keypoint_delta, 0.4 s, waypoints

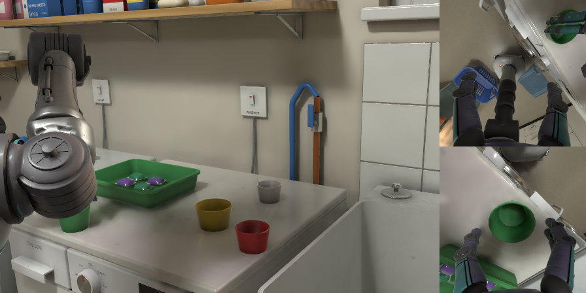R -323 334 936, 0 100 0, -99 0 -16, 80, tips 0 -46 96, 8 45 97, -8 45 97. L -422 230 840, 0 100 0, 99 0 16, 83, tips 0 50 96, 8 -49 97, -8 -49 97. Camera 400, -1 24 97, 100 4 0

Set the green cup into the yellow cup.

R500519501486500497514500502t500507500i500491500m500491500 L500500501
